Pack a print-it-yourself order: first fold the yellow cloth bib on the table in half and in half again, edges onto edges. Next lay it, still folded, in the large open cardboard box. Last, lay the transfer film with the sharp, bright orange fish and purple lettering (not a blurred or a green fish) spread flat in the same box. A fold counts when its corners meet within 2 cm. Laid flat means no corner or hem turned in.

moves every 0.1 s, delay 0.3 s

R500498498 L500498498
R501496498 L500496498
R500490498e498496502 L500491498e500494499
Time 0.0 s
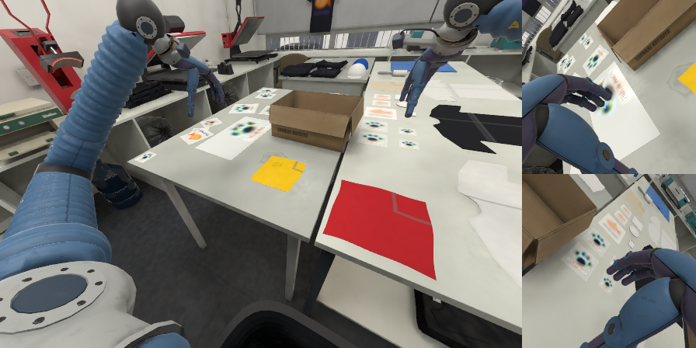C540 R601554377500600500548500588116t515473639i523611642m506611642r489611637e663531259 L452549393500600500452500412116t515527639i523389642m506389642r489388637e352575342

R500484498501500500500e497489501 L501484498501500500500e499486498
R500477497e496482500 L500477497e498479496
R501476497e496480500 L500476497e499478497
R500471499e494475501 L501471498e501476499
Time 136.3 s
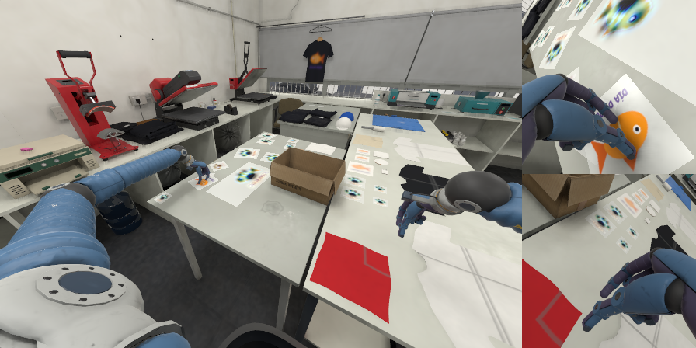C533 R612615343488599496540508591016t517518644i515567642m506533580r491531570e686566225 L405661474497600497433495426019t516483644i515433642m506466580r491468570e354588344

Lt499501500
L500500498
L500494497
L501488500499499501500i499500501
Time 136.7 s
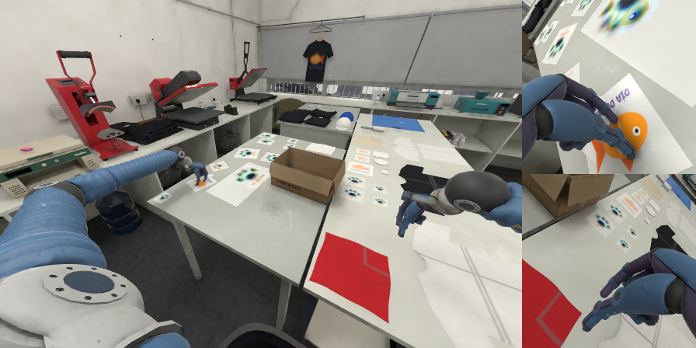C533 R612615343488599496540509591016t517518644i515567642m506533580r491531570e685566225 L404661472497600497435496424019t516483644i516433642m506466580r491468570e352587343

L506484514500494500500i499500500
L512485528501489500500
L516491535501487500500
L515496534501487500500
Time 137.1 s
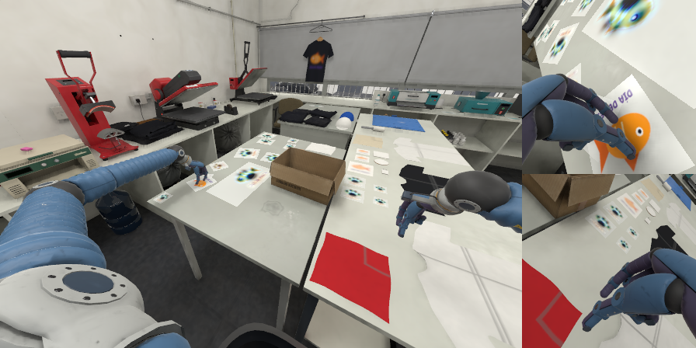C533 R612615343488599496540508591016t517518645i515567642m506533580r491531570e686566225 L405658475497600496437495422019t516483644i515433643m506466580r491468570e354587344

L510498521501491500500
hold
hold
L500497497
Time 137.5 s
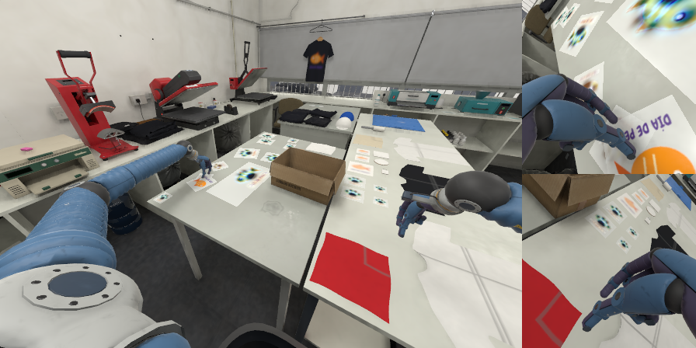C533 R612615343488599496540509591016t517518645i515567642m506533580r491531570e685566225 L410657487498600496451496413019t516483644i515433643m506466580r491468570e364594352

hold
hold
hold
L498498499
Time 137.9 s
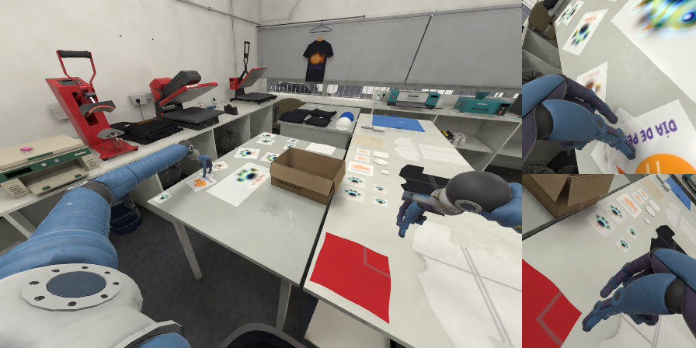C533 R612615343488599496540508591016t517518644i515567642m506533580r491531570e686566225 L410657488498600497452496413019t516483644i515433643m506466580r491468570e364594353

hold
hold
hold
L502500498t499504500i500497500
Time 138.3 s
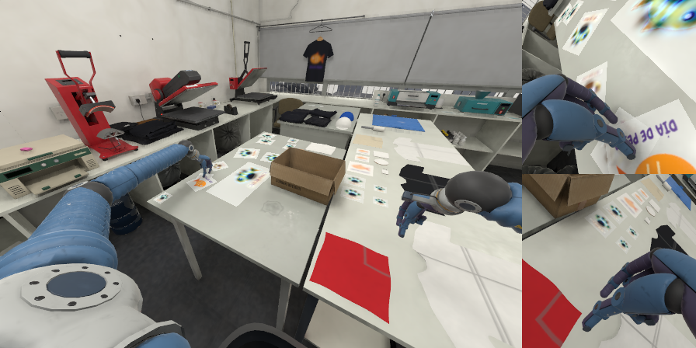C533 R612615343488599496540508591016t517518644i515567642m506533580r491531570e685566225 L410657488498600497452496412019t516483644i515433643m506466580r491468570e364594352

L503503497t499507500i500494500
L502504497t499510499i500491500
L501503498t499511499i500490500
L501503499t499508499
L500503499
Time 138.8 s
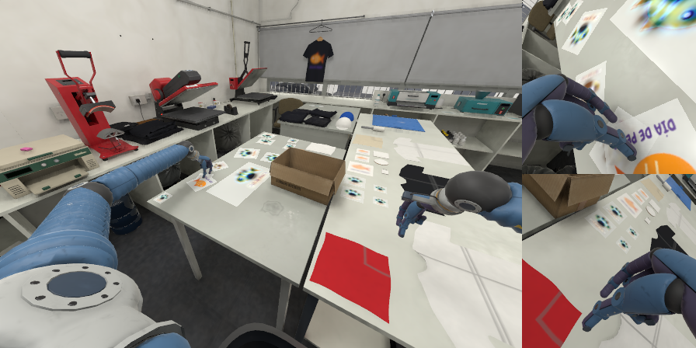C533 R612615343488599496540508591016t517518644i515567642m506533580r491531570e685566225 L410658487498600497452496413026t516488645i515428643m506466580r491468570e364594352

L500504499e504502503
L500504498
L501502498
hold
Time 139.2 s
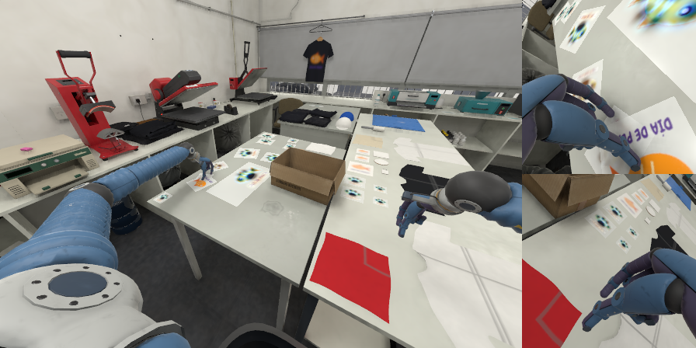C533 R612615343488599496540508591016t517518644i515567642m506533580r491531570e686566225 L410661487498600497452496412039t515497644i515420643m506466580r491468570e364595352

Li501500500
hold
Lt499502499i501498500
L500500498500500500500t499506499i501494501
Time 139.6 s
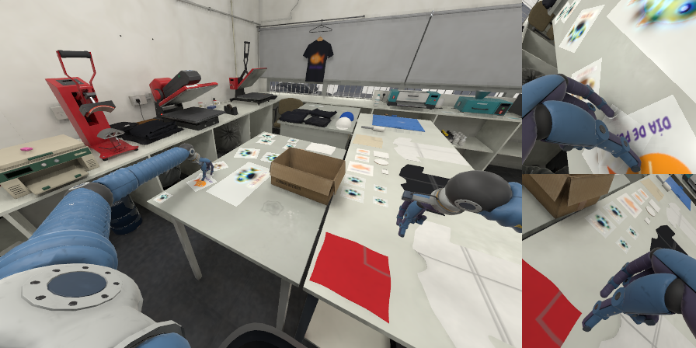C533 R612615343488599496540508591016t517518645i515567642m506533580r491531570e685566225 L410661488498600498452497412039t515497643i515420642m506466580r491468570e364595353

L500500498501500499500t500509498i501489500
L500500497t500510498i501483500
L500500497501500500500t500509501i501481499
Lt500509501i501481499
Lt500510500i500482499
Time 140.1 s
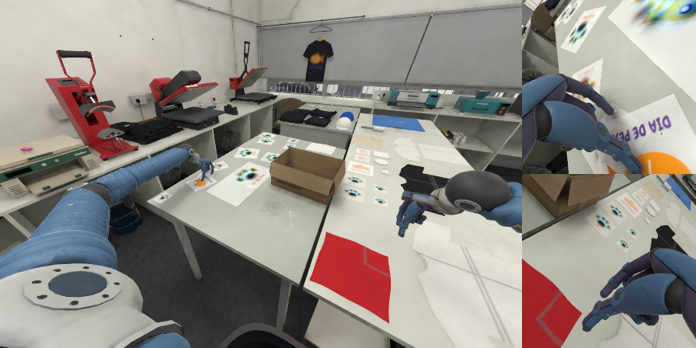C533 R612615343488599496540508591016t517518644i515567642m506533580r491531570e685566225 L410662487500600499452499412053t515506642i516411642m506466580r491468570e363595352

L500500498501501499500t500516496i499492500
Lt501513495i499501501
Lt500510496i499505501
L500498498501500500500t500503499
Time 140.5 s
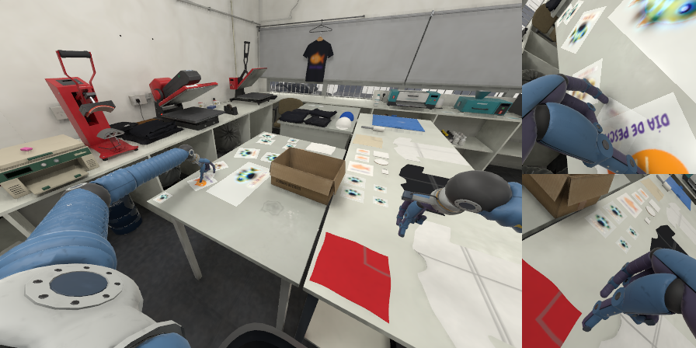C533 R612615343488599496540508591016t517518644i515567642m506533580r491531570e685566225 L410662487500600500452500413078t515519642i516388641m506466580r491468570e363595351

Lt500498502i500504501
L500498498501500500500t500496502
Li500503501
Li500503501
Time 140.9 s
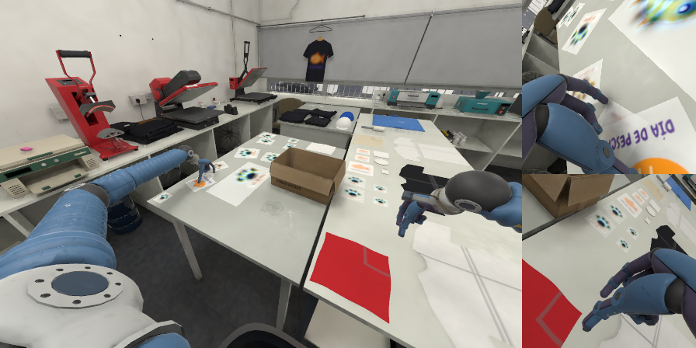C533 R612615343488599496540508591016t517518644i515567642m506533580r491531570e686566225 L410662487500600501451501413084t515527639i515391642m506466580r491468570e362594350

L501499498t500494502i500506501m500500499r500500499
Lt500488504i500513502m500500496r500500496
Lt500480506i500522501
L500500499t500484504i500516500m501500496r500500496
Lt500492502i500505499m501500496r500499496
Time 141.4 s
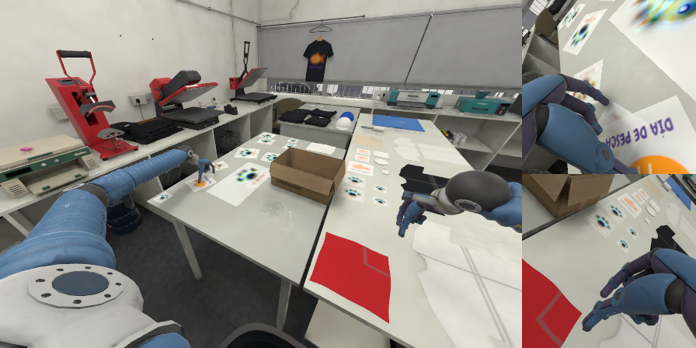C533 R612615343488599496540508591016t517518644i515567642m506533580r491531570e685566225 L410662487500600502451502413078t515523640i515396643m506466579r491468570e362594350

Lt500493500i500500499m500500496
L501502499501500499500t500505497i500489499m500500506r500501506
Lt500507497i500487499r500501507
Lt501512497i500484499
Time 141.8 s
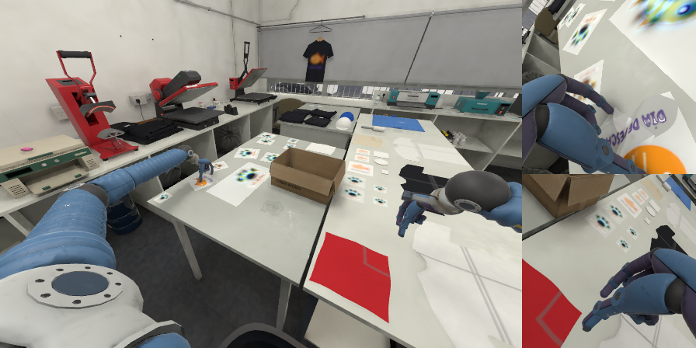C533 R612615343488599496540508591016t517518644i515567642m506533580r491531570e685566226 L410661487500600501451501413060t515513643i515412643m507466574r491468564e362594351

Lt501511497i500485500
Lt501509497i500490500
Lt501504498i500498500
Lt501500499i501503500
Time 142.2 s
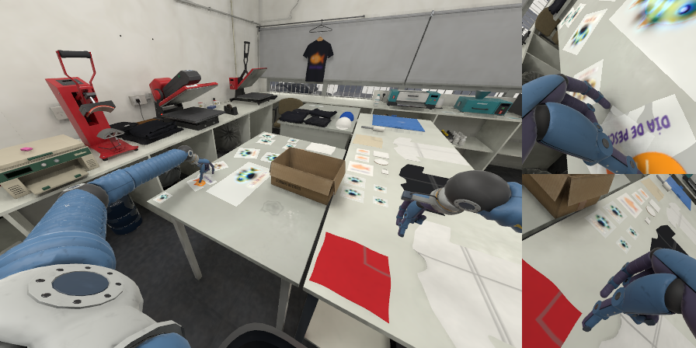C533 R612615343488599496540508591016t517518644i515567642m506533580r491531570e685566225 L410662487501600501451501413077t515522640i515396642m507466580r491469570e362594350

Lt500499500
Li501503500
Lt499500500i500503500
Lt499501500
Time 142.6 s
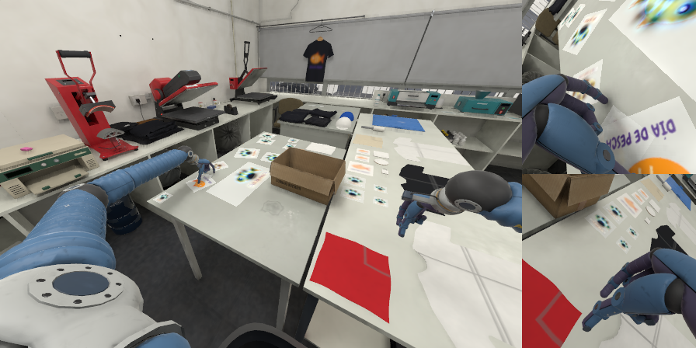C533 R612615343488599496540508591016t517518644i515567642m506533580r491531570e686566225 L410662487501600502451502413084t516528638i515391642m507466580r491468570e362594350

hold
Li500502501
Lt500499500
Lt500498501
Lt500496502
Lt500496502
Lt500495502i499501501
L500494499t500495502
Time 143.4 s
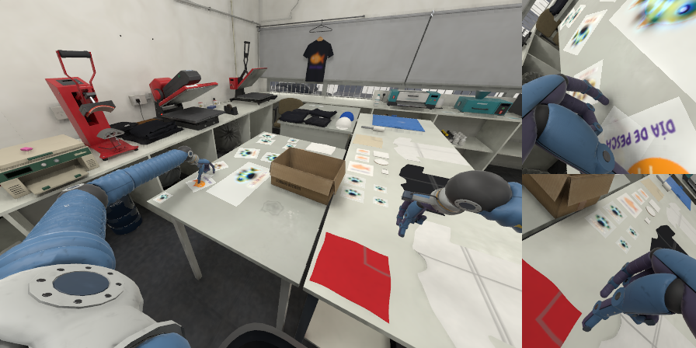C533 R612615343488599496540508591016t517518644i515567642m506533580r491531570e685566225 L410662487501600502451502413084t515528638i515393642m507466580r491468570e362594350

L500487499i499501500
L496481490500502500500i500500499
L490481475499505501500t500501500i500499499
L484486464498507502500
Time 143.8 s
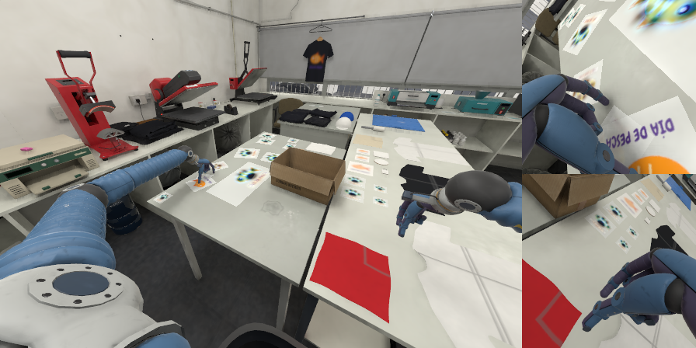C533 R612615343488599496540508591016t517518644i515567642m506533580r491531570e685566225 L410661487501600502451502413078t515523640i514394643m507466580r491468570e361594350

L483492462497508501500
L483496463497508501500
L483499463497508501500
L488499472498506501500
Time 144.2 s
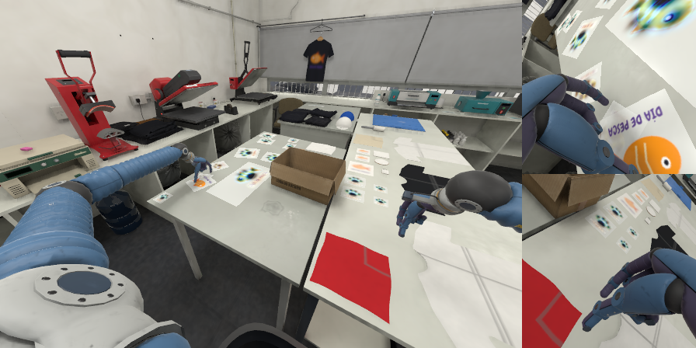C533 R612615343488599496540508591016t517518644i515567642m506533580r491531570e686566225 L405656476499600500445499417079t515523640i514394642m507466580r491468570e351584342

L494498486
hold
L500498499
Lt500498501i500501500
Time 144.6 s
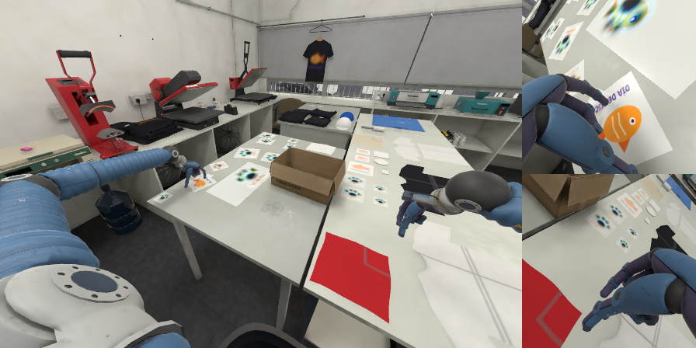C533 R612615343488599496540508591016t517518644i515567642m506533580r491531570e686566225 L400656464497600497437496422079t515523640i514394642m507466580r491468570e345575336

Lt500495501i501504500
L500498499t500492501i501507500
L500499499t500491502i500510500
L501500499t500492502i500510500
